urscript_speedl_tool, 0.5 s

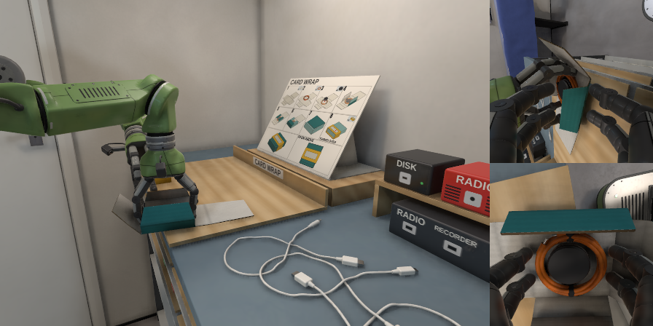R -180 280 611, 0 100 0, -97 -1 -25, 89, tips 19 -53 147, 18 52 147, -18 52 147, -18 -55 146. L -249 232 690, 34 56 -75, -23 83 51, 40, tips 19 28 147, 18 -28 147, -18 -28 147, -18 28 146. Base. Camera 308, -1 27 96, 100 3 0

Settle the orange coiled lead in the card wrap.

speedl(in_tool([0.000, -0.001, 0.001, -0.11, 0.00, -0.01]), a=5) # right
rq_move(72) # right
set_thumb([0.000, 0.000, 0.000]) # right
set_index([0.000, 0.000, 0.000]) # right
set_middle([0.000, 0.000, 0.000]) # right
set_ring([0.000, 0.006, 0.000]) # right
speedl(in_tool([0.000, 0.000, 0.000, 0.00, 0.00, 0.00]), a=5) # left
rq_move(174) # left
set_thumb([0.000, 0.000, 0.000]) # left
set_index([0.000, 0.000, 0.000]) # left
set_middle([0.000, 0.000, 0.000]) # left
set_ring([0.000, 0.000, 0.000]) # left
set_base([0.000, 0.000, 0.000])
